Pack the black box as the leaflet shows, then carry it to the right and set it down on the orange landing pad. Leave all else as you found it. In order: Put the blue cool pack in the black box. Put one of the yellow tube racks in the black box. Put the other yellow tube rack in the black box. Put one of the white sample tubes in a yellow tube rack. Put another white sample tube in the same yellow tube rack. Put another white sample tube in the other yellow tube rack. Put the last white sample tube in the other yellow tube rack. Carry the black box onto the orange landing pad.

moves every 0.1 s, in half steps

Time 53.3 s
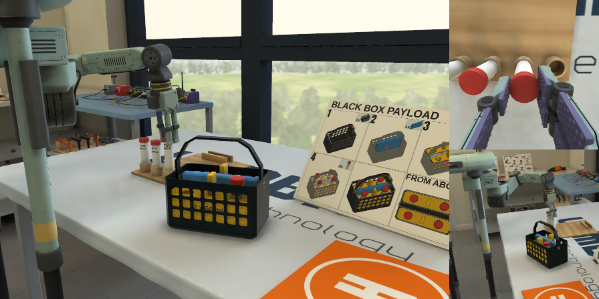C514 R457566564507599508574500432031e365517583

R499430485
R498432461
R498436436
R501438418500496500500e535452497
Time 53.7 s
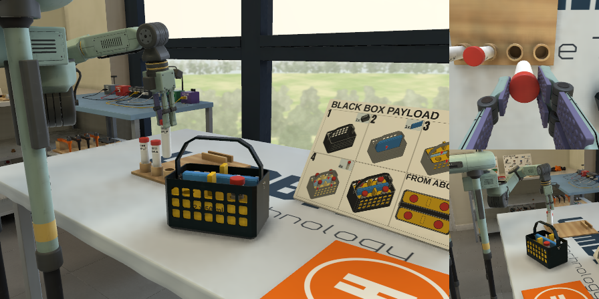C514 R456552554508599509574500433031e368508581

R506442411497494501500
R506444403497492501500
R506444399498490499500
R505446401498488499500e564444485
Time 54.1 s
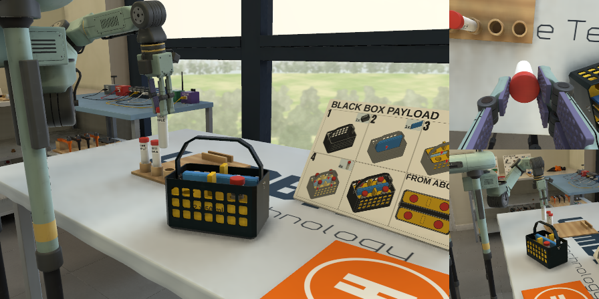C514 R457539533507599509578500438031e378494579

R505450403497486501500e580462493
R506456405497486501500e598478496
R507460401500486500500e616484494
R510464394500486500500e631484484
